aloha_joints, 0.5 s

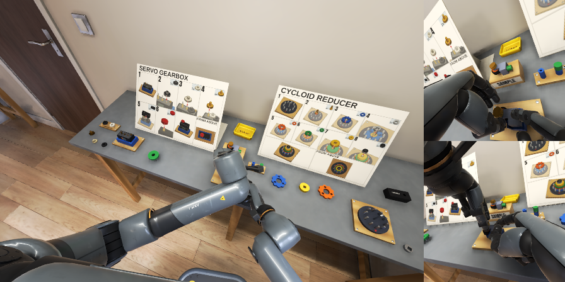R joints -22 22 -39 112 -5 -17 76, 419 -16 38, 20 80 -57, 98 -22 3, 0, tips 35 77 94, 30 110 120, 6 40 65, -13 38 59. L joints 17 15 -54 102 -14 -89 74, 496 11 64, 0 0 -100, -97 -26 0, 29, tips 17 -24 124, 26 -70 125, 6 -70 124, -13 -40 67. Torso joints 721. Base. Camera 125 11 671, 63 9 -77, 14 -99 0
[0.300, 0.255, -0.951, 1.784, -0.236, -1.554, 1.292, 0.31, 0.017, -0.024, 0.124, 0.026, -0.070, 0.125, 0.006, -0.070, 0.124, -0.013, -0.040, 0.067, -0.387, 0.383, -0.685, 1.959, -0.093, -0.303, 1.319, 0.00, 0.035, 0.077, 0.094, 0.030, 0.110, 0.120, 0.006, 0.040, 0.065, -0.013, 0.038, 0.059, 0.721, 0.000, 0.000, 0.000]

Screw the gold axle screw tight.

[0.299, 0.258, -0.953, 1.774, -0.235, -1.537, 1.290, 0.13, 0.017, -0.032, 0.124, 0.025, -0.061, 0.125, 0.006, -0.062, 0.124, -0.013, -0.040, 0.066, -0.376, 0.392, -0.690, 1.956, -0.075, -0.332, 1.329, 0.00, 0.035, 0.077, 0.094, 0.030, 0.103, 0.122, 0.006, 0.040, 0.065, -0.013, 0.038, 0.059, 0.721, 0.000, 0.000, 0.000]
